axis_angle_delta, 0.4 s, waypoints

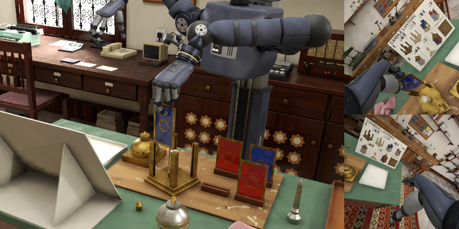R 473 -243 1155, 0 0 -100, 100 0 0, 96, tips 15 -12 123, 21 106 124, 4 106 125, -13 107 122, -28 104 102. L 650 210 1052, 2 1 -100, -100 1 -2, 0, tips 15 -41 124, 24 -55 125, 6 -55 125, -10 -42 56, -22 -42 51. Base. Camera 1367 899 1433, -68 -63 -37, -69 72 4

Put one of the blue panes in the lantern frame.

right position: 0.0 0.0 0.0; rotation: -0.35 0.94 -0.03 0.1
left position: 0.2 0.1 -1.0; thumb: 0.3 -2.3 -1.0; index: -0.2 1.1 -0.5; middle: -0.1 1.1 -0.6; ring: 0.0 0.0 0.0; little: 0.1 0.0 0.0
base: 0.0 0.0 0.0
